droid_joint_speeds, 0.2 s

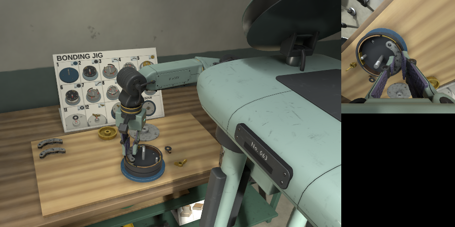R joints 29 104 -76 128 -70 92 -44, 509 218 84, 0 0 -100, 57 82 0, 16. Torso joints 612. Base. Camera -271 462 726, 77 -37 -52, -39 -92 8

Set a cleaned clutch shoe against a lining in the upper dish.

[0.00, -0.01, -0.02, 0.00, -0.02, -0.01, -0.02, 1.00, 0.000, 0.000, 0.000, 0.00]
